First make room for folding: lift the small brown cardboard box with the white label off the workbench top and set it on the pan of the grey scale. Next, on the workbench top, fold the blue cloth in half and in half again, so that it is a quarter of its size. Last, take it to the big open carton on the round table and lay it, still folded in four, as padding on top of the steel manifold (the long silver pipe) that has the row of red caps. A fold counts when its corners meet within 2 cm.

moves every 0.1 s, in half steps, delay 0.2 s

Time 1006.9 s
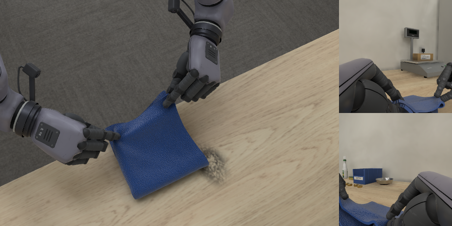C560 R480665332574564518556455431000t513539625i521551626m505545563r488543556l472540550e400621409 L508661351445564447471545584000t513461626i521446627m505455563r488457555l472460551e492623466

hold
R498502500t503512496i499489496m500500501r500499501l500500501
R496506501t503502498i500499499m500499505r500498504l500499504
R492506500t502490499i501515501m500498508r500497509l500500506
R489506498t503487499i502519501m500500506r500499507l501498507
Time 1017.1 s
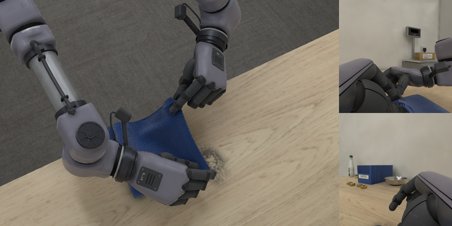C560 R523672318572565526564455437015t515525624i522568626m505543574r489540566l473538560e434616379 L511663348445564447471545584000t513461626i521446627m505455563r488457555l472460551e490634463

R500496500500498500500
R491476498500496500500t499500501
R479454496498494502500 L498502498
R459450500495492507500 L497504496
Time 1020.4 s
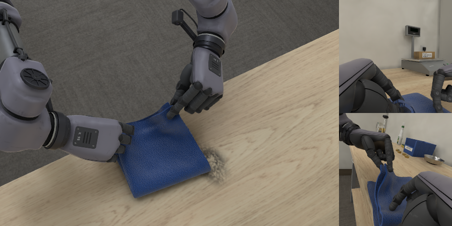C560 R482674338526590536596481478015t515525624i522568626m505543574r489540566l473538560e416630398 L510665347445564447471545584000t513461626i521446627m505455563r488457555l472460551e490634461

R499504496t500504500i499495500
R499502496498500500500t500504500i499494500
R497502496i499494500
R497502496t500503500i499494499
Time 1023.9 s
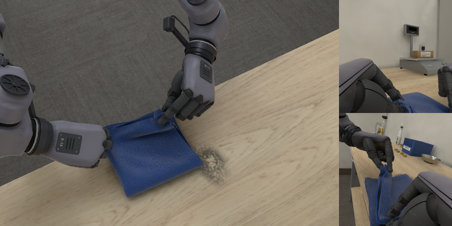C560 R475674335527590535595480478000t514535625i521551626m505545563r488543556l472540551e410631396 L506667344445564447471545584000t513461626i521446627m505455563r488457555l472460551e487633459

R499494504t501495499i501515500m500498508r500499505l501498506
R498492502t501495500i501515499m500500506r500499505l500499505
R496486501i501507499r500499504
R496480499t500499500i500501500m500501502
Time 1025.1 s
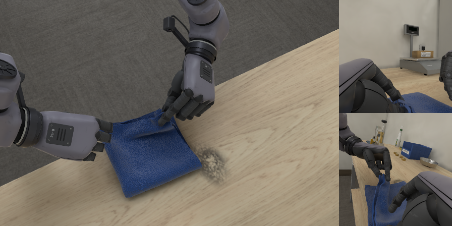C560 R473666336527590535596480478010t515529624i522564625m505544574r489540566l473538559e407631396 L506667344445564447471545584000t513461626i521446627m505455563r488457555l472460551e487633459

R559482477507518482500 L503498504
R559484477507520482500 L501498506
R557488479507520482500 L499498506
R559494479508522480500
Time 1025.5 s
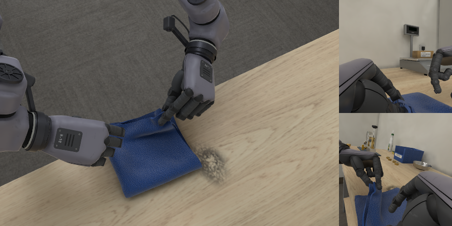C560 R481664332536586536592474470010t515529624i522564625m505544574r489540566l473538559e411630395 L506667344445564447471545584000t513461626i521446627m505455563r488457555l472460551e487633459

R561498478508522478500 L501500504
R561504478508524478500 L501500504
R559506479508524478500 L501498506
R559506481507522480500
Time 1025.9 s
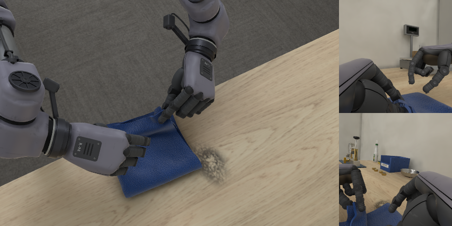C560 R494662328553578534582464455010t515529624i522564625m505544574r489540566l473538559e416629394 L506667345445564447471545584000t513461626i521446627m505455563r488457555l472460551e486633460

R562510482505520483500 L501498504
R563516486505518485500 L501498504
R560524493504512489500 L499500506
R555530498 L499500504
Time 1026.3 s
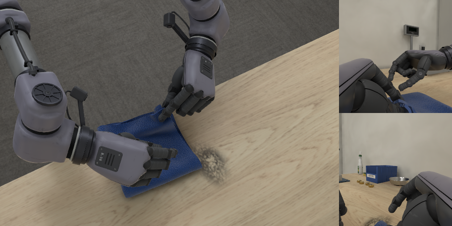C560 R506663323567568529569457442010t515529624i522564625m505544574r489540566l473538559e422627393 L506666346445564447471545584000t513461626i521446627m505455563r488457555l472460551e486633460

R535528500
R514526499
R500520500
R500516498
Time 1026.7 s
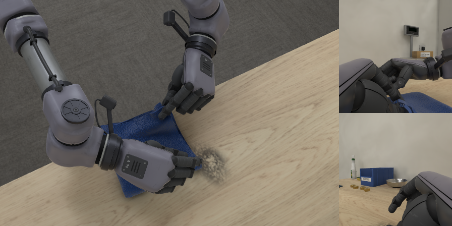C560 R517668322572564527563455437010t515529624i522564625m505544574r489540566l473538559e429623389 L506666347445564447471545584000t513461626i521446627m505455563r488457555l472460551e486633461

R503512493
R504510491
R504504489
R504502489
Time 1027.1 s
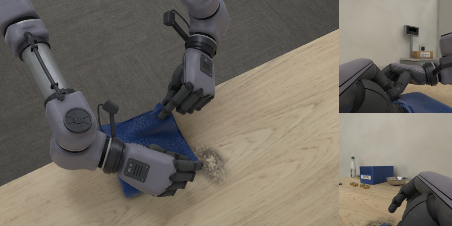C560 R518672322572564527563455437010t515529624i522564625m505544574r489540566l473538559e429622387 L506666347445564447471545584000t513461626i521446627m505455563r488457555l472460551e486633461

R504502489
R504502489
R503502493
hold
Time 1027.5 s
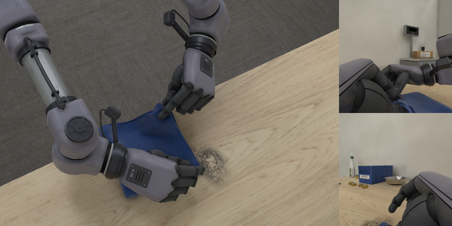C560 R519673320572564527563455437010t515529624i522564625m505544574r489540566l473538559e430620383 L506666347445564447471545584000t513461626i521446627m505455563r488457555l472460551e486633461

hold
hold
L499508506
R498500502 L500516510
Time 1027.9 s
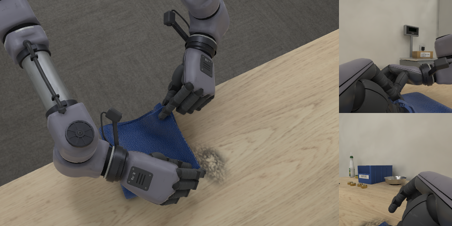C560 R519673319572564527563455437010t515529624i522564625m505544574r489540566l473538559e431619381 L506666347445564447471545584000t513461626i521446627m505455563r488457555l472460551e486633461

L500522512
R499500504 L500520512
R500498502498500500500 L500520512
R499500504 L502520512
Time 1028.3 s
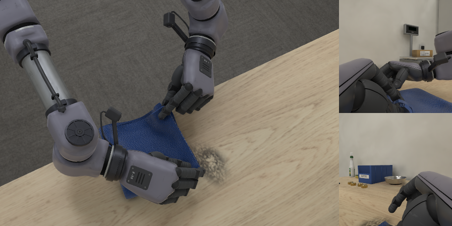C560 R519673319572564527563455437009t515529624i522564625m505544574r489540566l473538559e430619382 L506669349445564447471545584000t513461626i521446627m505455563r488457555l472460551e487634463

L504522511
R498500502 L504520509
L503512506
hold
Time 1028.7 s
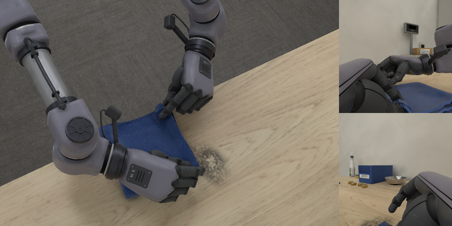C560 R519673320572564526564454438009t515529624i522564625m505544574r489540566l473538559e430620383 L506673351445564447471545584000t513461626i521446627m505455563r488457555l472460551e488634465

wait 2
L500502500t503485495i499515494m500500501r500500501l500500501
L502502498t503495497i500505497m500501505r500502505l500502504
L503502495t502507499i500493499m500499507r500503507l501503506
L505498495t502511499i501490499m500501509r500501505l500501505
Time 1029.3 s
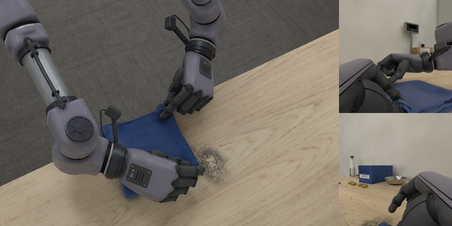C560 R518673320572564526564454438009t515529624i522564625m505544574r489540566l473538559e430620383 L507675351445564447471545584000t513461626i521446627m505455563r488457556l472460551e489634465

L506498497t502512499i501489499m500501507r500501506l500501505
L506498497
L507500497t500502500i500498500
L509498496l500500501
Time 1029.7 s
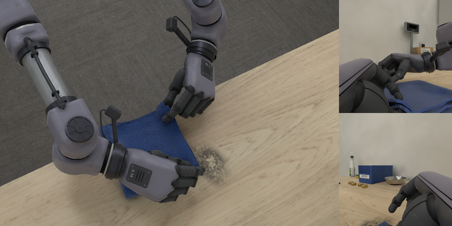C560 R518673320572564526564454438009t515529624i522564625m505544574r489540566l473538559e430620383 L507675351445564447471545584008t515470624i522437625m505456573r489459563l473462557e490634465

L510498500
L513498504
L514500508
L516500509
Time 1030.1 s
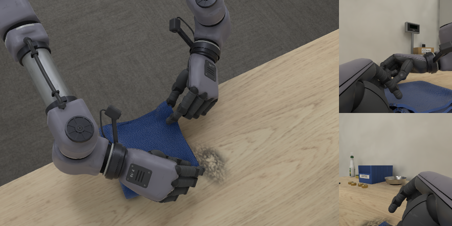C560 R518673320572564526564454438009t515529624i522564625m505544574r489540566l473538559e430620383 L509674350445564447471545584011t515472624i522435625m505457574r489460566l473462559e492635464

L518500511
L518500511
L521498512
L523496512
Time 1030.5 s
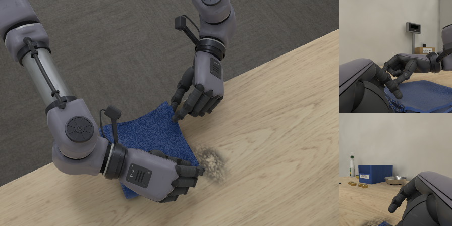C560 R518673320572564526564454438009t515529624i522564625m505544574r489540566l473538559e430620383 L512674352445564447471545584011t515472624i522435625m505457574r489460566l473462559e495635466

L523490514
L521488512
L512492508
hold
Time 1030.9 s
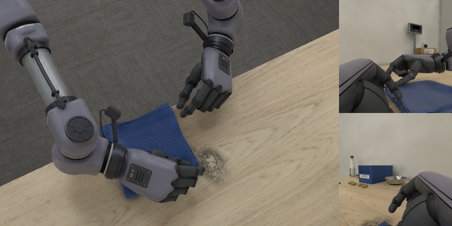C560 R518673320572564526564454438009t515529624i522564625m505544574r489540566l473538559e430620383 L517673354445564447471545584011t515472624i522435625m505457574r489460566l473462559e499635468

hold
hold
R498498502
R497494505
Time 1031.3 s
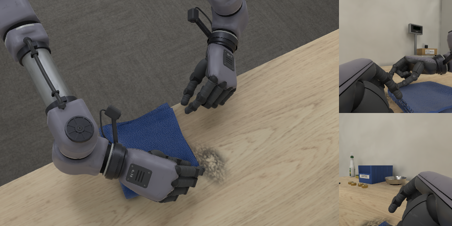C560 R518673320572564526564454438009t515529624i522564625m505544574r489540566l473538559e430620383 L518672355445564447471545584011t515472624i522435625m505457574r489460566l473462559e500635470

R497494507
R497494507
R497494507
R497494507
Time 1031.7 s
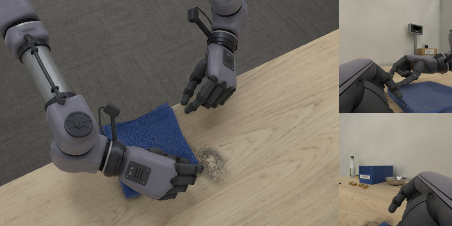C560 R518672321572564526564454438010t515529624i522564625m505544574r489540566l473538559e430621385 L518672355445564447471545584011t515472624i522435625m505457574r489460566l473462559e500635470

R499496504
R499496504
hold
hold
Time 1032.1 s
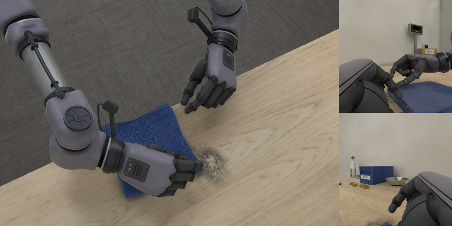C560 R517671322572564526564454438010t515529624i522564625m505544574r489540566l473538559e429623388 L518672355445564447471545584011t515472624i522435625m505457574r489460566l473462559e500635470

hold
hold
R497494496 L520500486
R495488493 L538498473
R494484489 L550496462
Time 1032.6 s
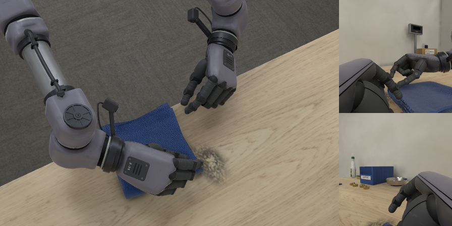C560 R517671322572564526564454438010t515529624i522564625m505544574r489540566l473538559e429623388 L518672355445564447471545584011t515472624i522435625m505457574r489460566l473462559e500635470

R492482489502500500500 L548498463
R490484492 L546498465
R492486491 L543498468
R497490494 L530498478
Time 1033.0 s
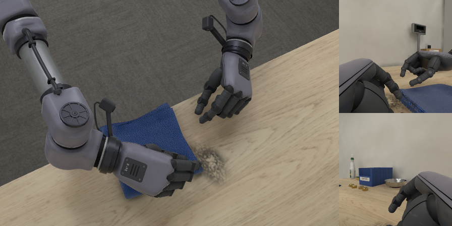C560 R516668321572564526563455437010t515529624i522564625m505544574r489540566l473538559e428623388 L527672349445564447471545584011t515472624i522435625m505457574r489460566l473462559e508634463

hold
hold
hold
hold
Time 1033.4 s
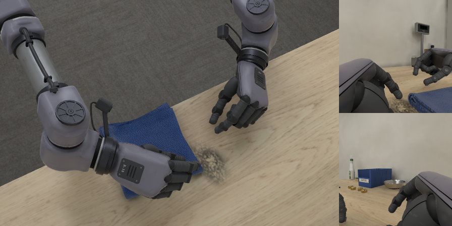C560 R515666319572564527563455437010t515529624i522564625m505544574r489540566l473538559e427623388 L533672344445564447471545584011t515472624i522435625m505457574r489460566l473462559e514632457

R500490498e500490502 L500490500e498490500
R500474500e500474502 L500474500e498474500
R500460500e500460502 L500460500e500460500
R500458500e500456500 L500458500e500456500
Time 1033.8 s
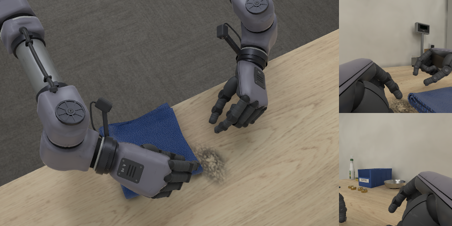C560 R515665320572564527563455437010t515529624i522564625m505544574r489540566l473538559e427623388 L533671344445564447471545584011t515472624i522435625m505457574r489460566l473462559e514632458

R500470500e500468500 L500470500e500468500
Re500484500 Le500484500
R500498500
hold
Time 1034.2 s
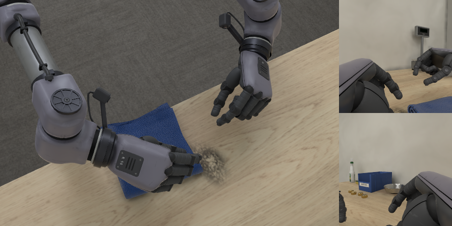C560 R515657319572564527563455437010t515529624i522564625m505544574r489540566l473538559e427615388 L533663344445564447471545584011t515472624i522435625m505457574r489460566l473462559e514624458

hold
hold
B499499500
B494492500
B486482500
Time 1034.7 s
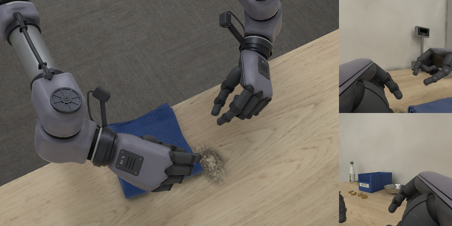C560 R515657319572564527563455437010t515529624i522564625m505544574r489540566l473538559e427615388 L533663344445564447471545584011t515472624i522435625m505457574r489460566l473462559e514624458

B482476500
B485480500
hold
hold
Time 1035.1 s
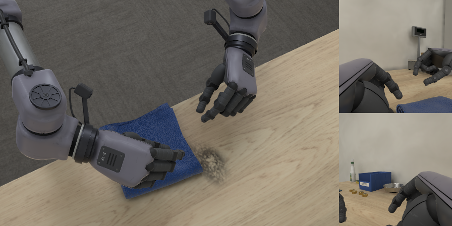C560 R506657321572564527564455437010t515529624i522564625m505544574r489540566l473538559e420615389 L523663346445564447471545584011t515472624i522435625m505457574r489460566l473462559e506624459

hold
hold
hold
hold
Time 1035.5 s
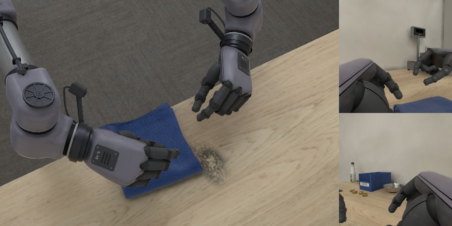C560 R505657321572564527563455437010t515529624i522564625m505544574r489540566l473538559e417615390 L523663346445564447471545584011t515472624i522435625m505457574r489460566l473462559e503624459

hold
hold
L485508507511500502500
L472514513521498504500
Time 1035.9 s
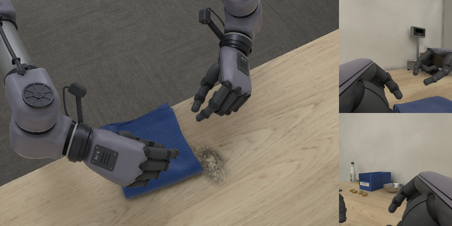C560 R505657321572564527563455437010t515529624i522564625m505544574r489540566l473538559e417615390 L523663346445564447471545584011t515472624i522435625m505457574r489460566l473462559e504624459

L463518517525498505500
L464518517527498505500
L466518516527498505500
L466518516527496505500
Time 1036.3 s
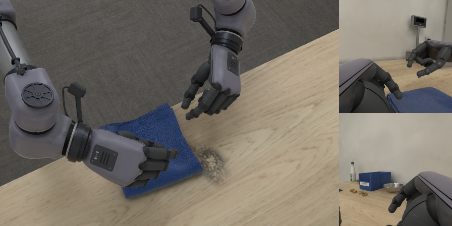C560 R505657321572564527563455437010t515529624i522564625m505544574r489540566l473538559e417615390 L517666349443569455469533589011t515472624i522435625m505457574r489460566l473462559e498625460

L464518517527496505500
L466516516525498505500
L479510510515500503500
hold
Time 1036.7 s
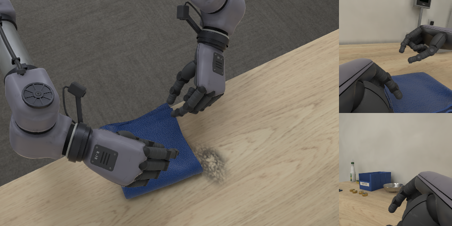C560 R505657321572564527563455437010t515529624i522564625m505544574r489540566l473538559e417615390 L510670353442575468466514593011t515472624i522435625m505457574r489460566l473462559e489625459

hold
hold
Li500501500
hold
Li500501500
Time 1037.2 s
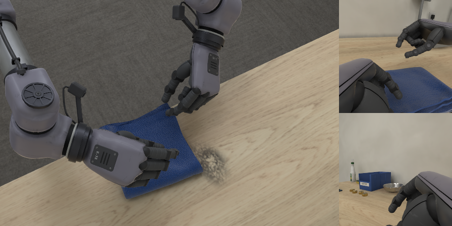C560 R505657321572564527563455437010t515529624i522564625m505544574r489540566l473538559e417615390 L508671354441575471466509594010t515472624i522436625m505457574r489460566l473462559e486625458

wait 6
L498510498
L498518498
L498520498
L502516500
L502514500
